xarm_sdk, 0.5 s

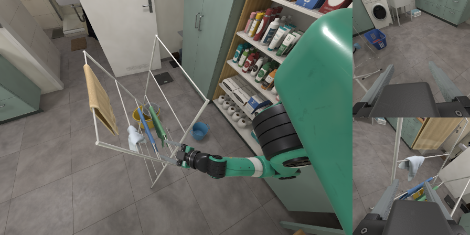R 272 -281 1115, 81 -37 -45, -20 -90 38, 57. L 535 200 1084, 84 0 -54, 0 -100 0, 80. Base. Head -86 56. Camera 205 -70 1699, 4 -55 -83, -100 -7 0
right.set_servo_cartesian([272.4, -280.5, 1115.0, 140.2, -53.7, 21.6])
right.set_gripper_position(604)
left.set_servo_cartesian([534.6, 199.6, 1083.8, -180.0, -57.3, 0.0])
left.set_gripper_position(850)
base.move(0.0, 0.0, 0.0)
head.move(-86.0, 56.4)

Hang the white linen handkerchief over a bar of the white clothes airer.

finish()
